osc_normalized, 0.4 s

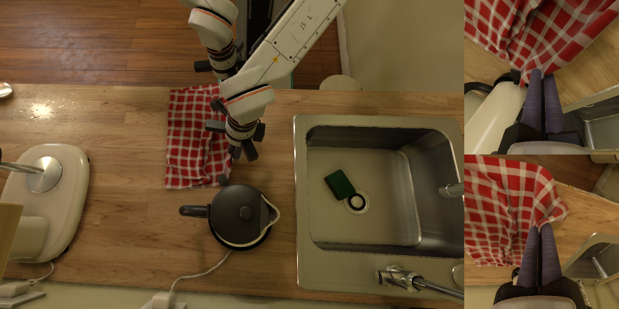R 584 -92 991, 8 11 -99, -89 46 -2, 9. L 771 -72 993, 15 -11 -98, -80 56 -19, 9. Camera 963 -43 1601, -29 -6 -96, -5 100 -5

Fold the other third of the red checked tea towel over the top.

[0.049, -0.374, 0.077, 0.144, -0.089, 0.001, 0.92, 0.037, -0.368, 0.081, -0.151, -0.182, 0.003, 0.93]
